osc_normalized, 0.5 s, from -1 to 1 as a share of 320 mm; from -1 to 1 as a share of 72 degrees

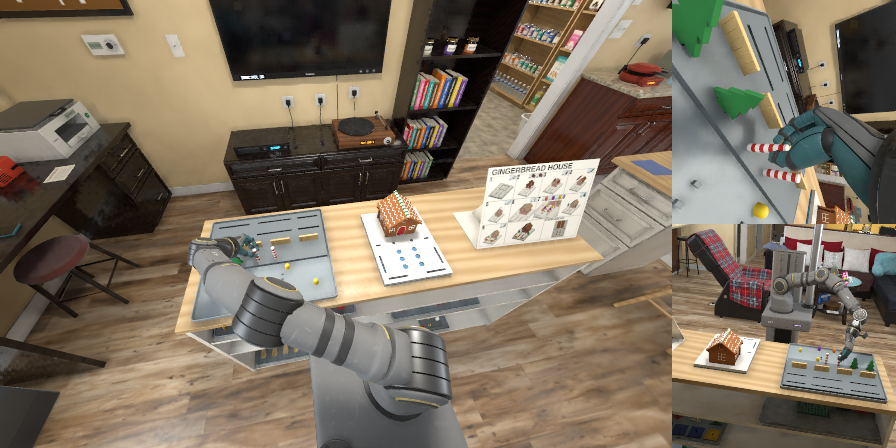R 483 345 910, 0 -44 -90, 100 0 0, 9, tips 13 30 105, 20 52 105, 6 50 105. Base. Camera 16 147 1554, 64 -11 -76, -17 -98 0

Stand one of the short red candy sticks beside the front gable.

[0.002, 0.000, 0.049, 0.000, 0.000, 0.000, 1.00, 0.003, 0.033, -0.014, -0.002, -0.012, -0.005, -0.003, -0.014, -0.008, 0.000, 0.000, 0.000]
